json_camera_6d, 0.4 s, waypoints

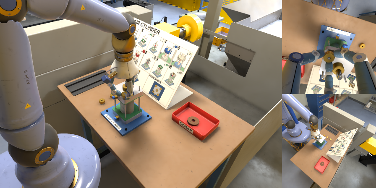R -59 -2 758, -3 77 64, -43 -59 69, 25, tips 0 -20 144, 17 11 145, -18 10 145. Base. Camera 646, 3 -77 -64
{"arm": {"position": [-0.059, -0.002, 0.758], "rotation": [-0.903, 0.254, -0.346, -0.429, -0.589, 0.685], "gripper": 0.025, "thumb": [0.000, -0.020, 0.144], "index": [0.017, 0.011, 0.145], "middle": [-0.018, 0.010, 0.145]}, "base": [0.000, 0.000, 0.000]}

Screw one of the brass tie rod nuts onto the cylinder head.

{"arm": {"position": [-0.060, -0.002, 0.757], "rotation": [-0.957, 0.165, -0.240, -0.290, -0.620, 0.729], "gripper": 0.007, "thumb": [0.000, -0.012, 0.141], "index": [0.002, 0.001, 0.137], "middle": [-0.003, 0.002, 0.138]}, "base": [0.000, 0.000, 0.000]}
